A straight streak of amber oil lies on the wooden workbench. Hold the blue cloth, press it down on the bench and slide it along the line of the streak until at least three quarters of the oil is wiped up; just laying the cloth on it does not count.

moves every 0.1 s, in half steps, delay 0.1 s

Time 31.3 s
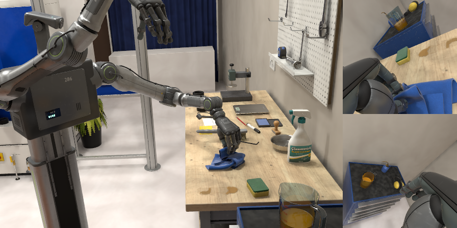C521 R485539522500600500569500427114t518487647i525624648m505625649r485625645l467623622e408547539 L555691620509598485455517587000t520450646i524432649m505436648r485438645l467437630e487650717

L423400448500510500500
L422396450499510502500
L419398451499510502500
L416402449499510502500
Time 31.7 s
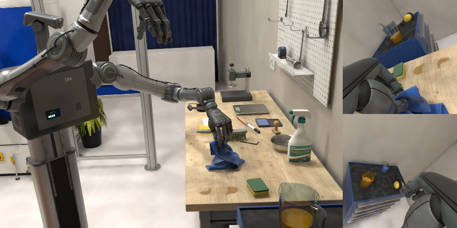C521 R485539522500600500569500427114t518487647i525624648m505625649r485625645l467623622e408547539 L544677612508598484459518589000t520450646i524432649m505436648r485438645l467437630e489645717

L411406445499512502500
L410410442499512502500
L405416439500512500500
L400424439500512500500
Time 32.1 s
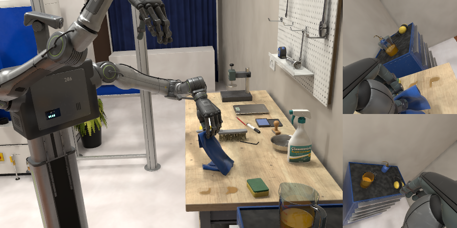C521 R485539522500600500569500427114t518487647i525624648m505625649r485625645l467623622e408547539 L530661603507598484464518592000t520450646i524432649m505436648r485438645l467437630e494641713

L395432437502512501500
L390438434501512503500
L387448431499510502500
L388464427500508500500
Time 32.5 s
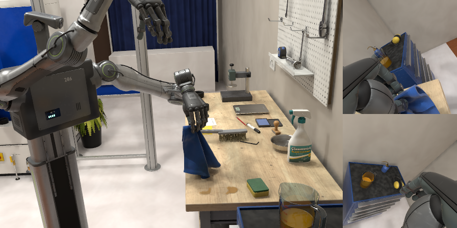C521 R485539522500600500569500427114t518487647i525624648m505625649r485625645l467623622e408547539 L511649591506598483471517594000t520450646i524432649m505436648r485438645l467437630e500647693

L400494430500504500500
L416524434502498501500
L435556440502492501500
L451582446500488500500
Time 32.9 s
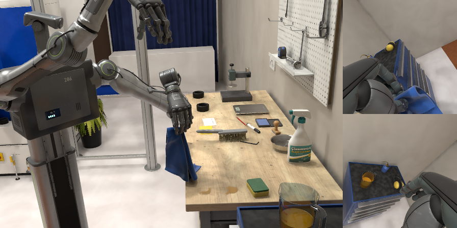C521 R485539522500600500569500427114t518487647i525624648m505625649r485625645l467623622e408547539 L497648581505598483472518594000t520450646i524432649m505436648r485438645l467437630e496659673

L463602452500484500500
L472616456500480500500
L481622456501476498500
L491628458499472497500
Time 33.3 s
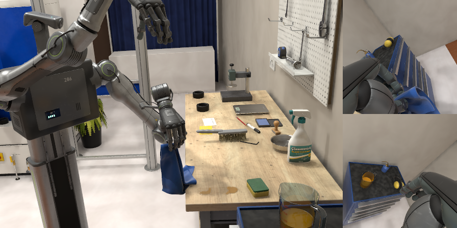C521 R485539522500600500569500427114t518487647i525624648m505625649r485625645l467623622e408547539 L490663572506598483464518592000t520450646i524432649m505436648r485438645l467437630e475681656

L505624462496466494500
L522614468494460493500
L535596477492456489500
L547576485491454487500
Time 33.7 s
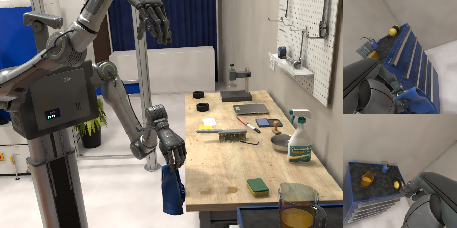C521 R485539522500600500569500427114t518487647i525624648m505625649r485625645l467623622e408547539 L491684565510598483448519583000t520450646i524432649m505436648r485438645l467437630e446697648

L557562492489454486500
L563554494489454486500
L564550495491456487500
L559546493493462488500
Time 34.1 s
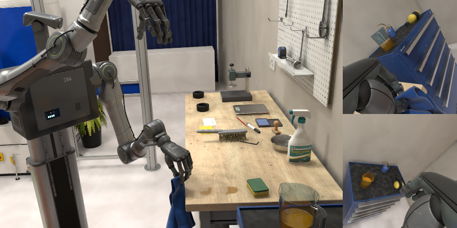C521 R485539522500600500569500427114t518487647i525624648m505625649r485625645l467623622e408547539 L500696562519596481430527566000t519450646i524432649m505435648r485438645l467437630e432701646

L550540493494470488500
L537536496495482491500
L528526498
hold
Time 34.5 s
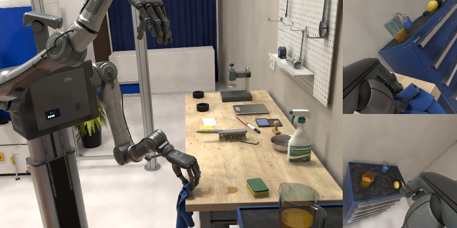C521 R485539522500600500569500427114t518487647i525624648m505625649r485625645l467623622e408547539 L509703561527595482420533551000t519450646i524432649m505435648r485438645l467437630e428701644

L506504501499498497500
hold
hold
L500500500501500498500
